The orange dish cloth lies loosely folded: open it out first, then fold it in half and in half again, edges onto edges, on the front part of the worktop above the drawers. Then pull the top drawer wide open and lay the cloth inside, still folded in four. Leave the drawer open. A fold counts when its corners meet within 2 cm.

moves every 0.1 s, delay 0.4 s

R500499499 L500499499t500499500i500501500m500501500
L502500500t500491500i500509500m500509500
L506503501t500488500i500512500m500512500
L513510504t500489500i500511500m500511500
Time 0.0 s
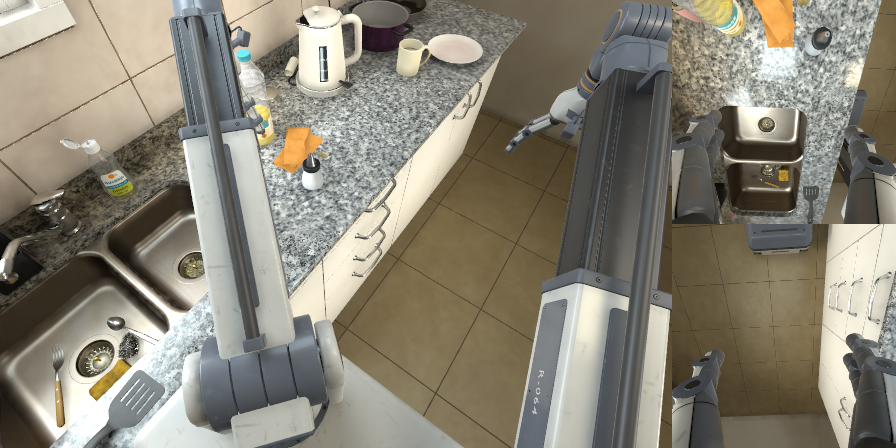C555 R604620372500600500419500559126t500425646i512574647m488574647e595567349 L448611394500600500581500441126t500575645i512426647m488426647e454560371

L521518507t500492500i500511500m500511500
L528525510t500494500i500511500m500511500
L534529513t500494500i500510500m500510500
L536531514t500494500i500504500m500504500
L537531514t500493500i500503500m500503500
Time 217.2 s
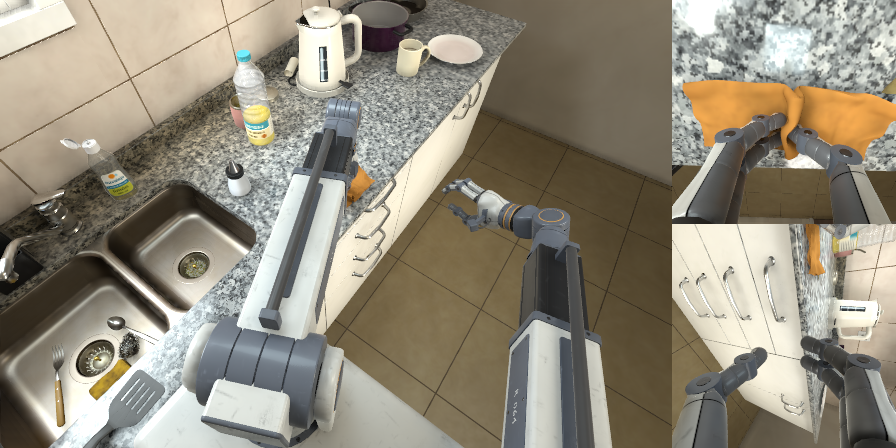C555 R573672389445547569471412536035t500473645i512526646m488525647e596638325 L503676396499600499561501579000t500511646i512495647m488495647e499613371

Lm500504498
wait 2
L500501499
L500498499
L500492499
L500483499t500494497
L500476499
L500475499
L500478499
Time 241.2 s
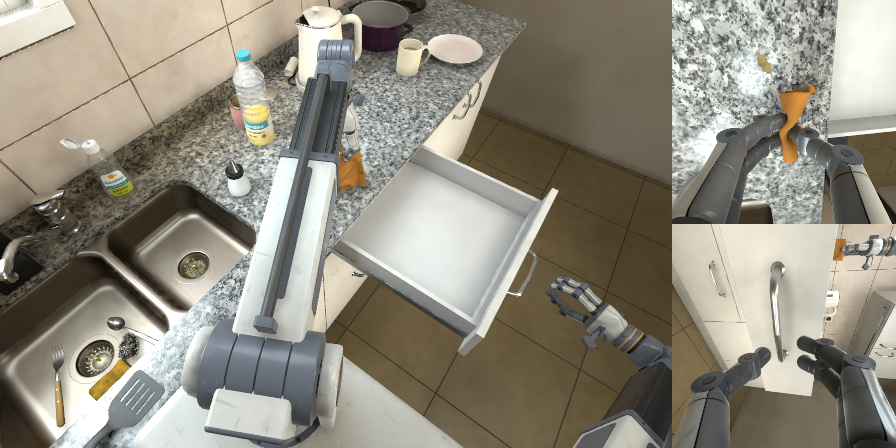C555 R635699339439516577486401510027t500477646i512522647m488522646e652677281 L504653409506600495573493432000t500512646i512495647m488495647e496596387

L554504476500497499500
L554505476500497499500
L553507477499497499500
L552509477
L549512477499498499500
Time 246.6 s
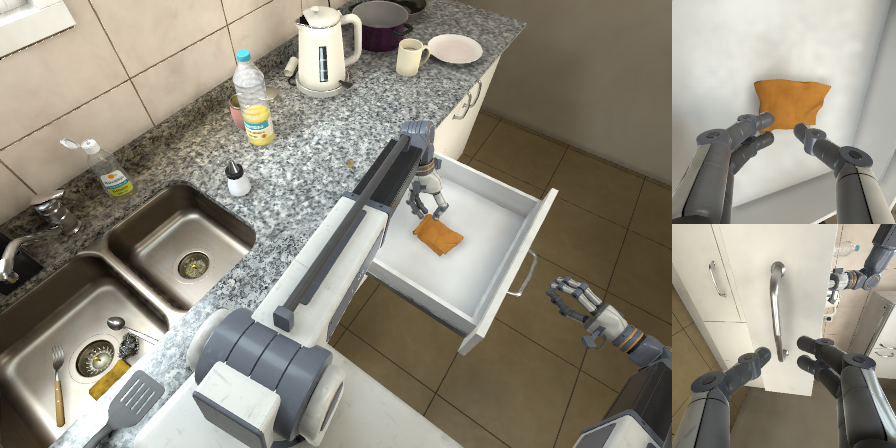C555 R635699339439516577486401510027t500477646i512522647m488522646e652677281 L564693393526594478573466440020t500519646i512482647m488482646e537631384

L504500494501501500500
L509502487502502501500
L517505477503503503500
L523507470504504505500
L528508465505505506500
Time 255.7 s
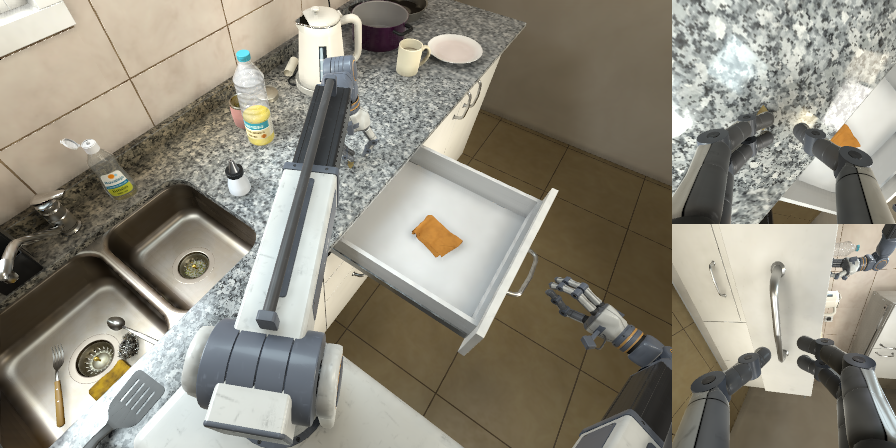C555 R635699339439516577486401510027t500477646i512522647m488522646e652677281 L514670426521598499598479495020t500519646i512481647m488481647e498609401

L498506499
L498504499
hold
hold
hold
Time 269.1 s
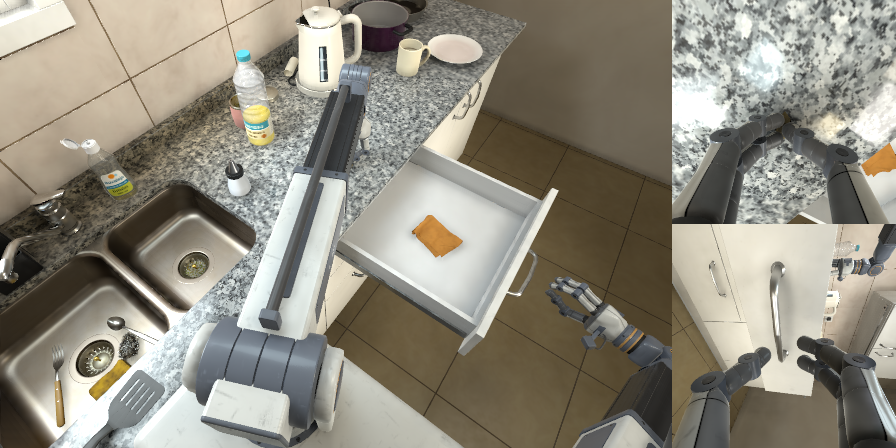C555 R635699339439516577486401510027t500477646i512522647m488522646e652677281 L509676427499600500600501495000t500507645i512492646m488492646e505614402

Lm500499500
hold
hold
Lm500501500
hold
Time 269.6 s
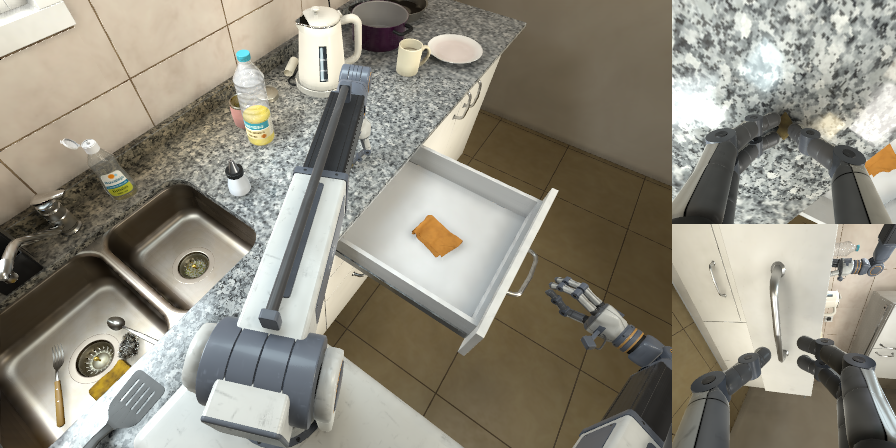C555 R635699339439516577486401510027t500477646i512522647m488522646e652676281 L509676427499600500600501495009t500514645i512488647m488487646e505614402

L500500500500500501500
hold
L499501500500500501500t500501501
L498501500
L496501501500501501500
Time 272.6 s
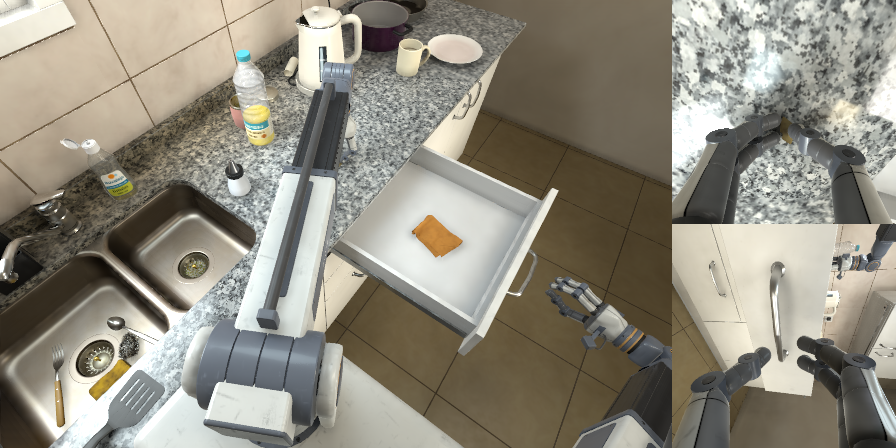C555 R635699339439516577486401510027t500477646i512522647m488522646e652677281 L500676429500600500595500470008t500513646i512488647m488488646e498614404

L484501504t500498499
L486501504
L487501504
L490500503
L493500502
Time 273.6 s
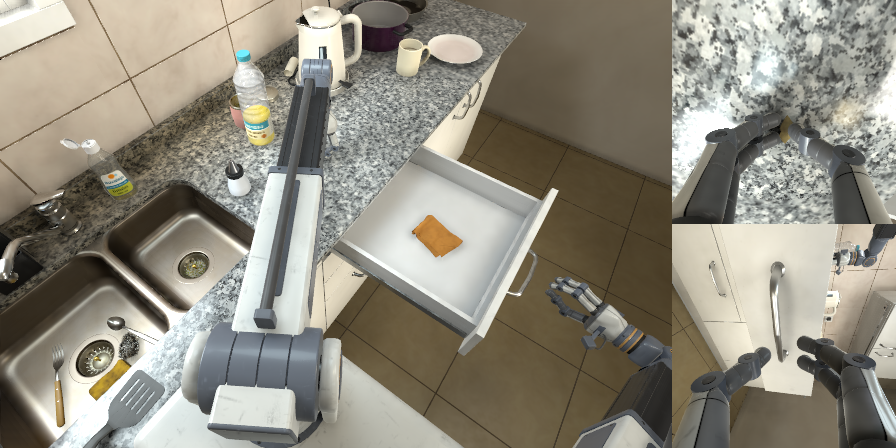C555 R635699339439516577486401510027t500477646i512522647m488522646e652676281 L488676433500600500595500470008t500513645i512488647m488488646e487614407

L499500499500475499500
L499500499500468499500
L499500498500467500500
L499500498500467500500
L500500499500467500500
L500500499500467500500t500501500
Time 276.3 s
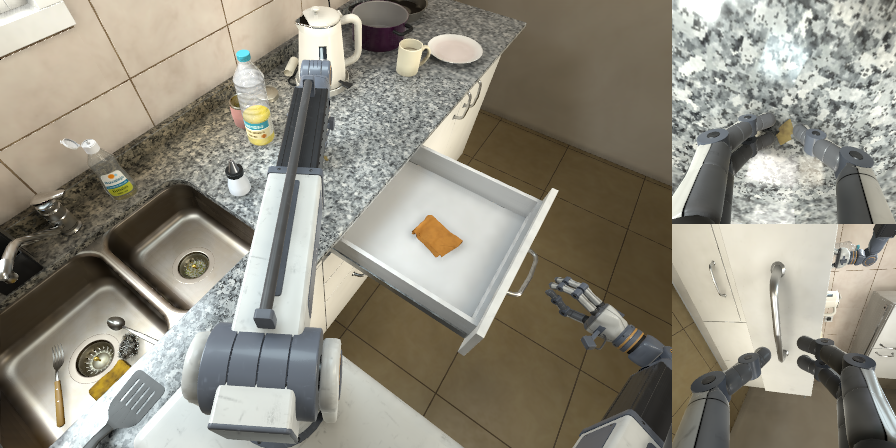C555 R635699339439516577486401510027t500477646i512522647m488522646e652676281 L488676432500600501530499595019t500518645i512482646m488482646e487614406

L500491499500501500500
L499483499500503500500t500501500i500499500m500499500
L498475498500506500500t500510501i500491501m500491501
L495473495500508500500t500522501i500478501m500478501
L493476492500512500500t500529500i500471500m500471500
L490481490500515500500t500522500i500477500m500477500
L487485488500518500500
L485486486500519499500t500505500
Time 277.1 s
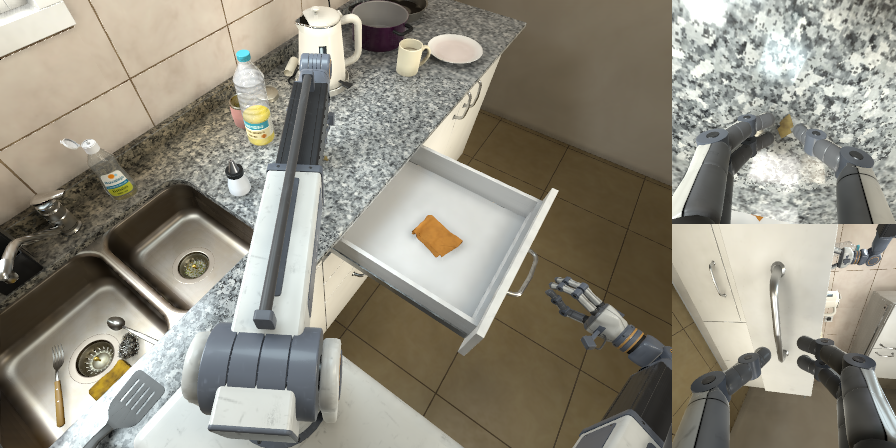C555 R635699339439516577486401510027t500477646i512522647m488522646e652676281 L488670432500600501536500593028t500523645i512478646m488478646e487607406

L485486485500519500500
L485486485500519500500
L485487486499519500500
L485487486499519500500
L485486486500519500500
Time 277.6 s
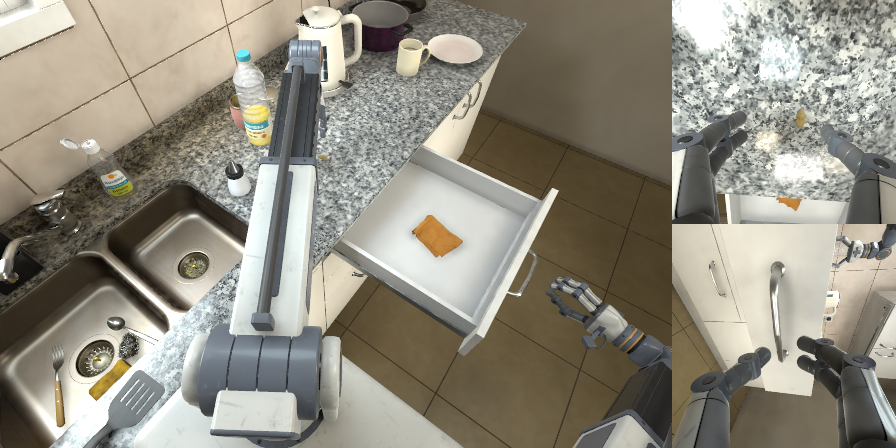C555 R635699339439516577486401510027t500477646i512522647m488522646e652677281 L482661427501600501560499580081t500549646i512452647m488452647e481601400

L484486485500519500500
L484487486500519500500
L484488487500519500500
L483489487500518500500
L482490488500518500500
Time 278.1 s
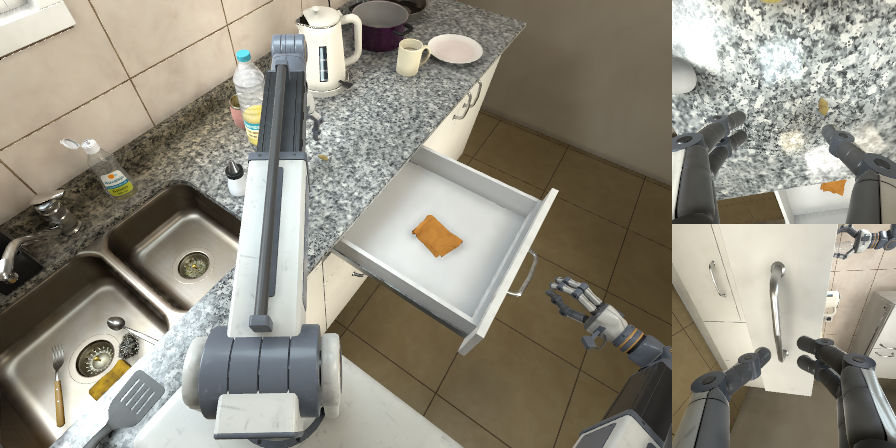C555 R635699339439516577486401510027t500477646i512522647m488522646e652677281 L475655420501600500583499556082t500550646i512451647m488451647e475596393

L481491489500519500500
L480491489500519500500
L479492490500519500500
L478493490500519500500
L478495492500519500500
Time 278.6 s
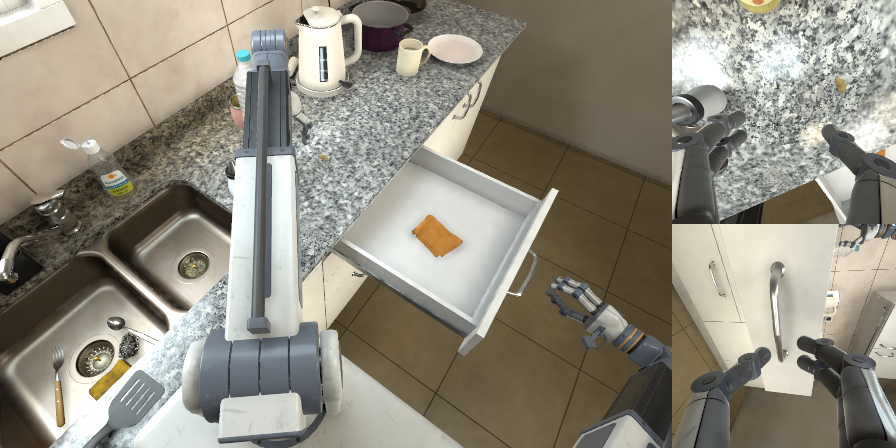C555 R635699339439516577486401510027t500477646i512522647m488522646e652677281 L467650414501600500596499529082t500550646i512451647m488451647e469593389

L477495492500519500500
L477496493500519500500
L476496493500519501500
L476496493500519501500
L476495493500518500500
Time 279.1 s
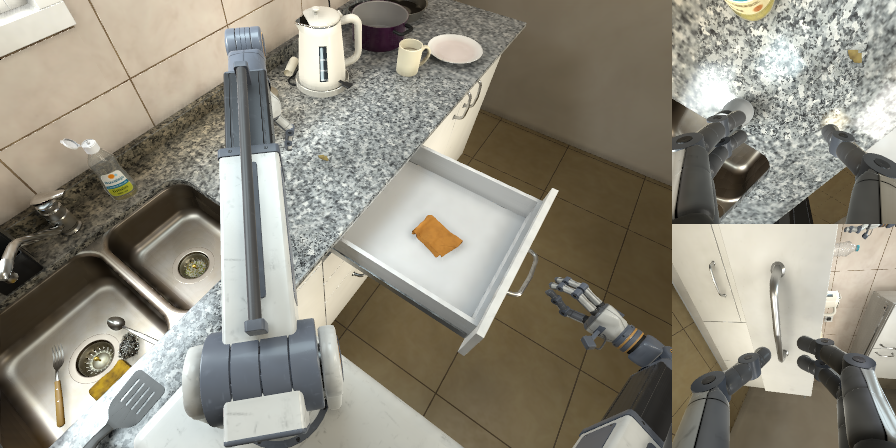C555 R635699339439516577486401510027t500477646i512522647m488522646e652677281 L456647409501600500600499493082t500550646i512451647m488451647e459590384

L476496493500518500500
L477496493500518500500
L480497493500516500500
L484497495500513500500
L489497497500509500500
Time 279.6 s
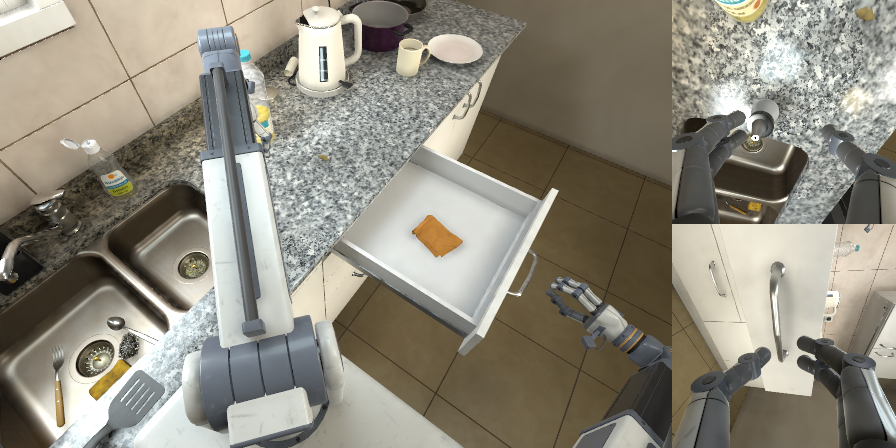C555 R635699339439516577486401510027t500477646i512522647m488522646e652677281 L445646406500600500593500464082t500550646i512451647m488451647e451589382

L494498498500505500500
hold
hold
hold
L500504499t500497500i500501500m500501500
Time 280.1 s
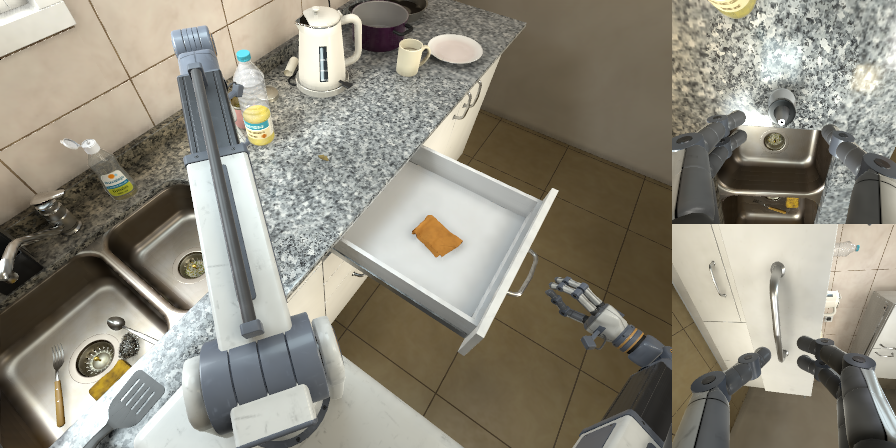C555 R635699339439516577486401510027t500477646i512522647m488522646e652677281 L436644404501600500581499441082t500550646i512451647m488451647e444588380

L500511499
L499522500
L499529500i500501500m500501500
L500534500t500499500
L500534499m500501500
L500530499i500501500m500501500
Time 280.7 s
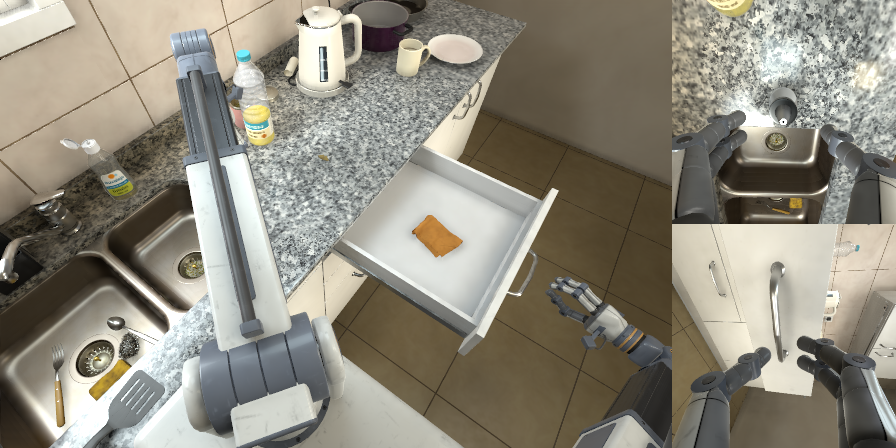C555 R635699339439516577486401510027t500477646i512522647m488522646e652677281 L435648403501600500580499441079t500548646i512452647m488452647e443592380

L500525499t500501500
L500520500
L500516499
L500508499
L500502499
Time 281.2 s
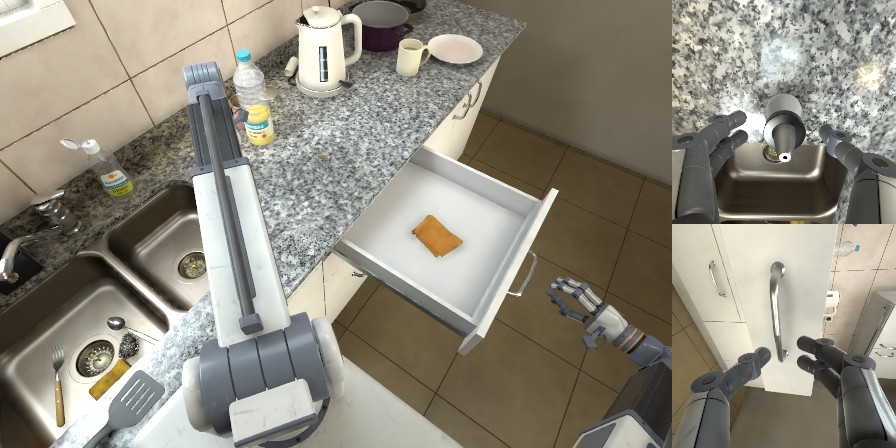C555 R635699339439516577486401510027t500477646i512522647m488522646e652676281 L435664404501600499580499441077t500547646i512453647m488453647e443605380

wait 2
Lt500493500i500508500m500508500
Lt500489500i500512500m500512500
Li500512500m500512500
Lt500489500i500512500m500512500
Lt500489500i500511500m500511500
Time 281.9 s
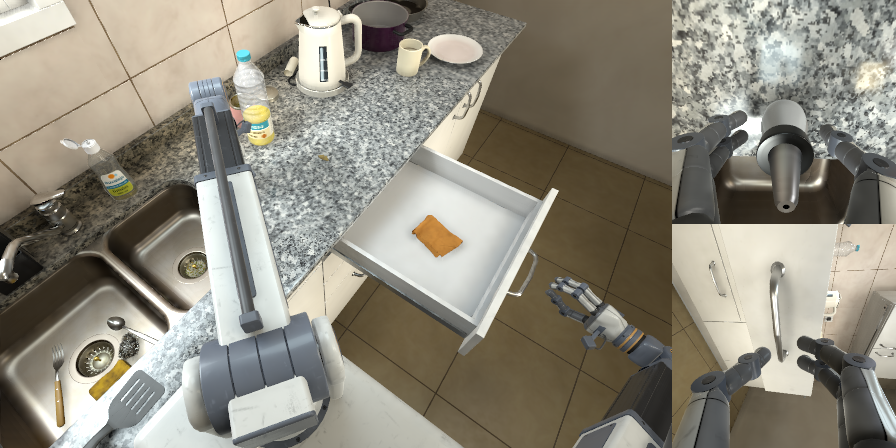C555 R635699339439516577486401510027t500477646i512522647m488522646e652677281 L435670404501600500580499441077t500547646i512453647m488453647e444609380

Lt500496499i500503499m500503499
Lt500493498i500505499m500505499
Lt500488497i500508498m500509498
Lt500488497i500509498m500510498
Lt500487497i500510498m500512498
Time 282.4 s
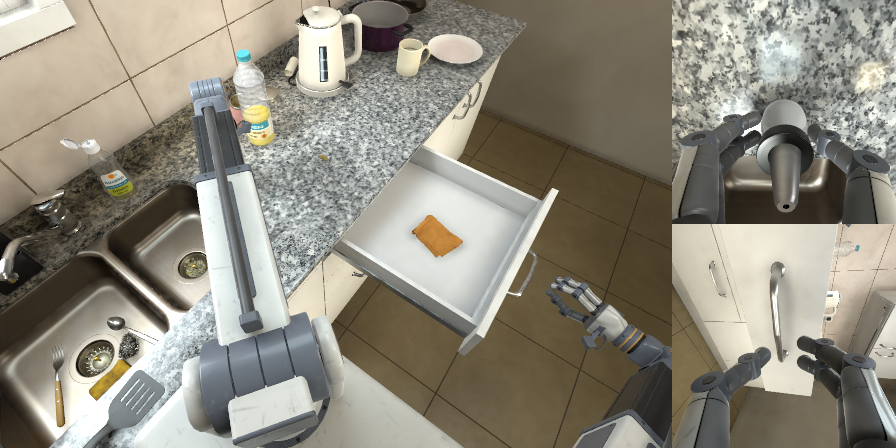C555 R635699339439516577486401510027t500477646i512522647m488522646e652677281 L435670404501600500580499441045t500532646i512471647m488470647e444609380

Lt500487497
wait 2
L500491499
L501484499
L507478500
L515479501
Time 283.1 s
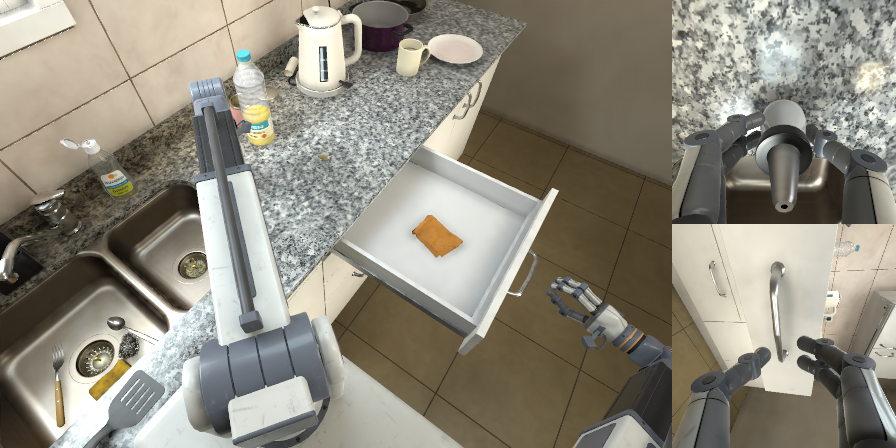C555 R635699339439516577486401510027t500477646i512522647m488522646e652677281 L435670404501600500580499441042t500530645i512472646m488471647e444609380

L530486503
L542493504
L549497504
L550498504
L551499505500500500500
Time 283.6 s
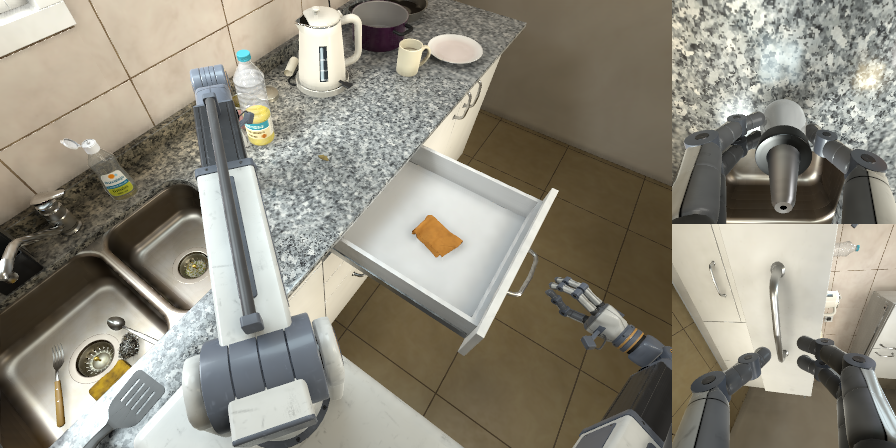C555 R635699339439516577486401510027t500477646i512522647m488522646e652676281 L439663404501600500580499441042t500530645i512472646m488471647e446603380

L551499505
L550499505
L547499504
L538503503
L527508502
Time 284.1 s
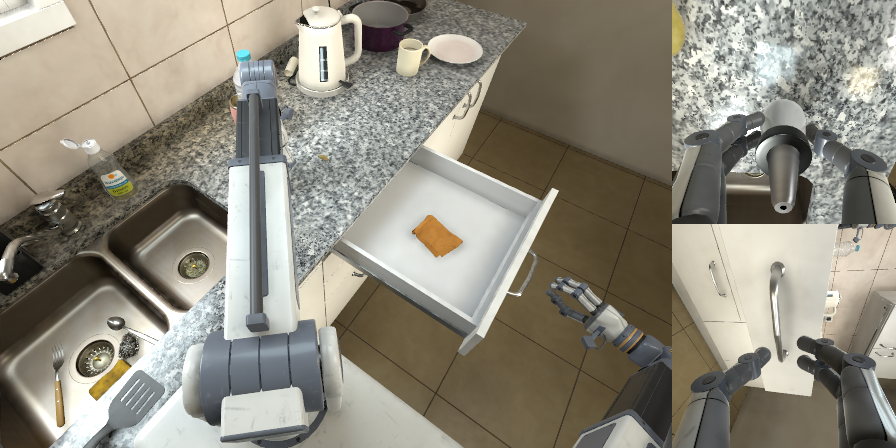C555 R635699339439516577486401510027t500477646i512522647m488522646e652676281 L467662407500600500580500441042t500530645i512472646m488471647e469602382

L514513501
L505515500
L500513499
L499509499
hold
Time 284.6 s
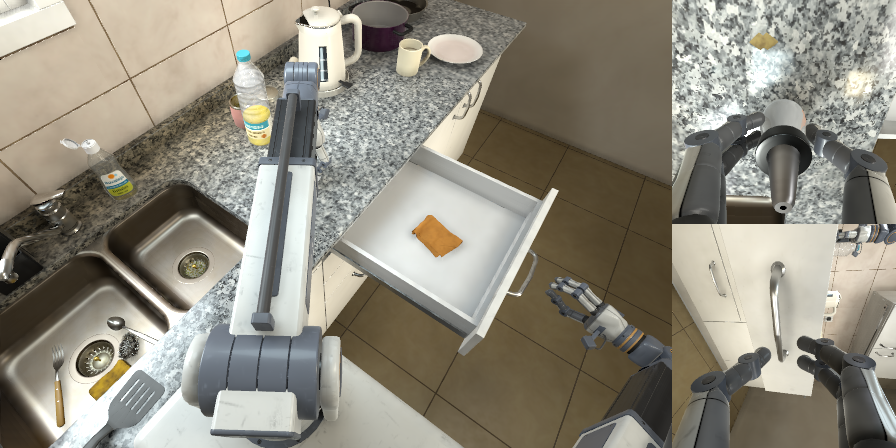C555 R635699339439516577486401510027t500477646i512522647m488522646e652676281 L483665409500600500580500441042t500530645i512472646m488471647e482604384

hold
hold
L499500499t500490498i500507498m500509498
Lt500497499i500502499m500503499
Lt500501500i500499500m500499500
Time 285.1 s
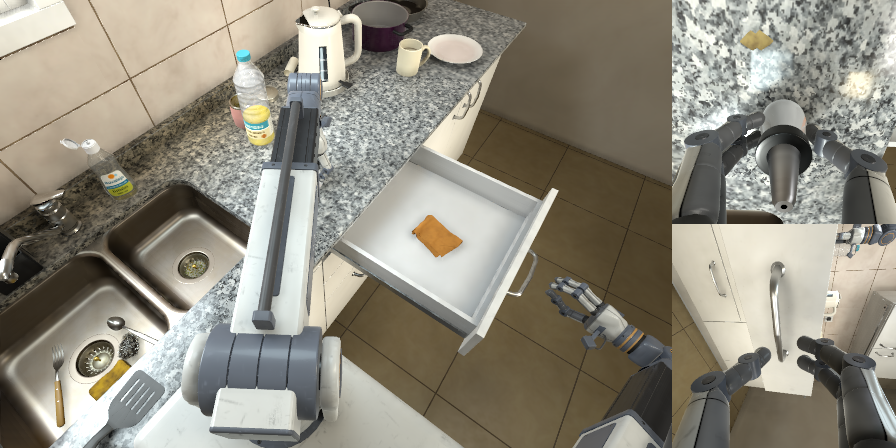C555 R635699339439516577486401510027t500477646i512522647m488522646e652677281 L484670409500600500580499441042t500530645i512472646m488471647e483609384

L500500499t500502500i500498500m500498500
Lt500503500i500497500m500497500
Lt500504500i500496500m500496500
Lt500510500i500489500m500489500
Lt500508500m500491500
Lt500505500m500494500
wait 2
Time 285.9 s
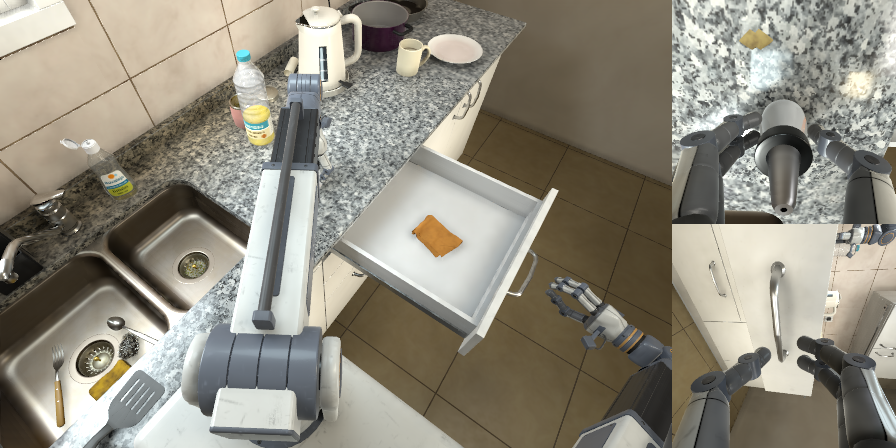C555 R635699339439516577486401510027t500477646i512522647m488522646e652677281 L484670409500600500580499441055t500537645i512466646m488465647e483609384

hold
L499492499t500507500i500493500m500493500
L499485499
L500473499
L500464499
L500457500
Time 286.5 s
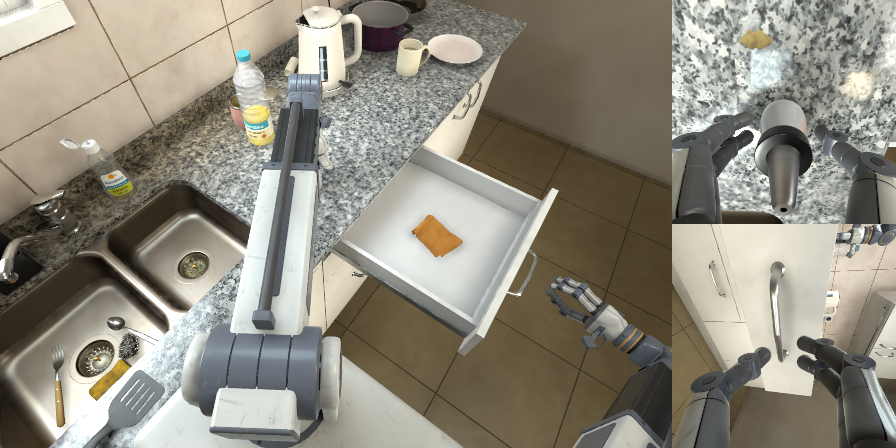C555 R635699339439516577486401510027t500477646i512522647m488522646e652677281 L484670409500600500580499441069t500543645i512458646m488458647e483608384

L499455499t500504500i500496500m500497500
L500454495t500506500i500494500m500494500
L501456488m500495500
L504462475
L506468463
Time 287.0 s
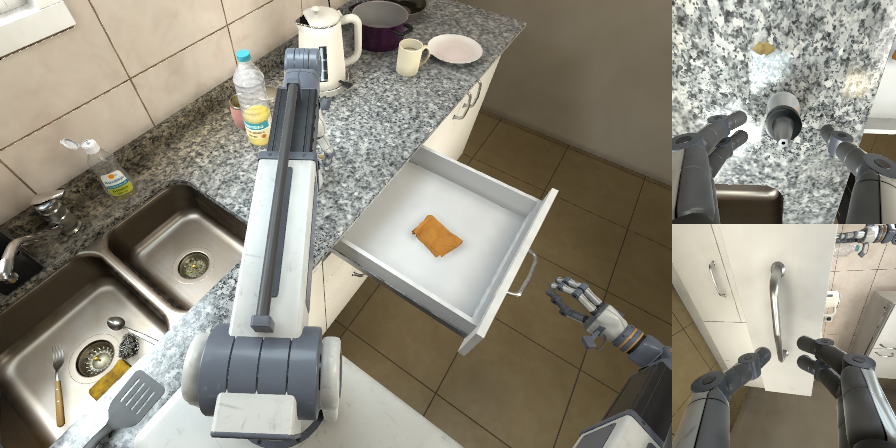C555 R635699339439516577486401510027t500477646i512522647m488522646e652677281 L484652409500600500580500441080t500549645i512452646m488452647e483594384

L506473457
L505477460
L504483470
L503489481
L501494491
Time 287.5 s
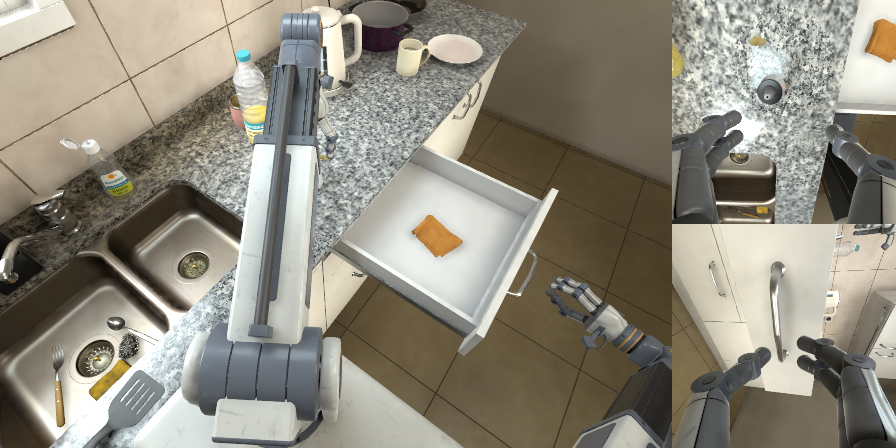C555 R635699339439516577486401510027t500477646i512522647m488522646e652677281 L486634396500600500580500441090t500554645i512447646m488447647e485580371

hold
hold
hold
hold
hold
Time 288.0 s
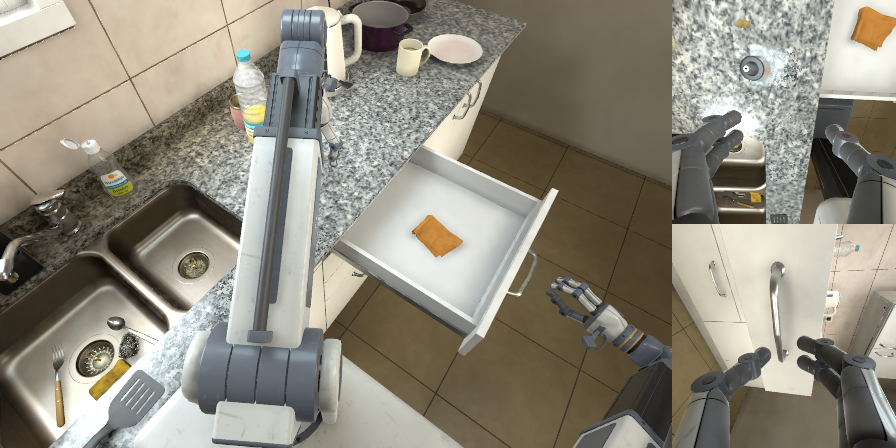C555 R635699339439516577486401510027t500477646i512522647m488522646e652677281 L487629387500600500580500441090t500554645i512447646m488447647e486577363

hold
hold
hold
hold
hold
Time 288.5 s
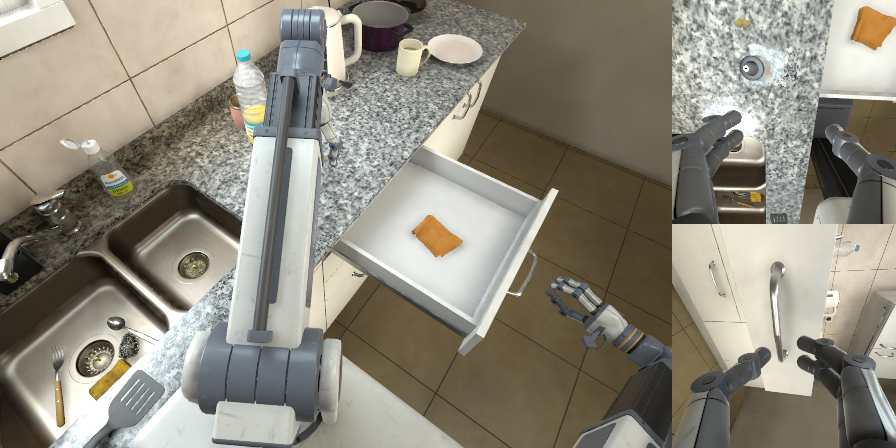C555 R635699339439516577486401510027t500477646i512522647m488522646e652677281 L487629388500600500580499441090t500554645i512447646m488447647e486577364

hold
hold
hold
hold
hold
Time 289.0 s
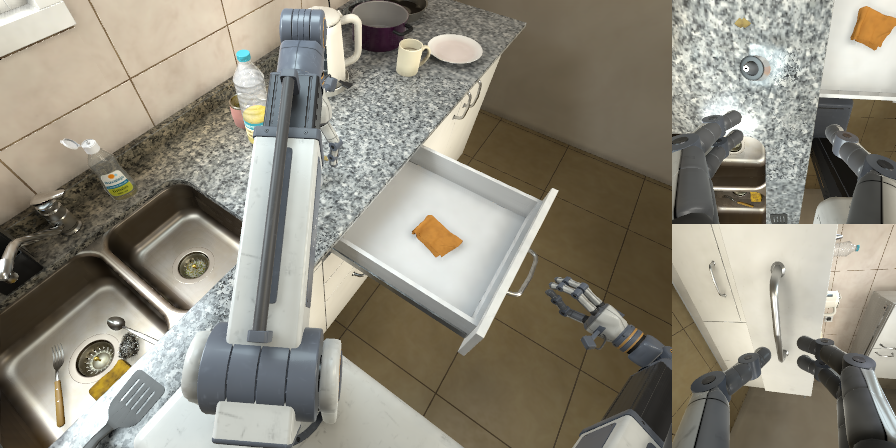C555 R635699339439516577486401510027t500477646i512522647m488522646e652677281 L487629388500600500580499441090t500554645i512447646m488447647e486577364

done
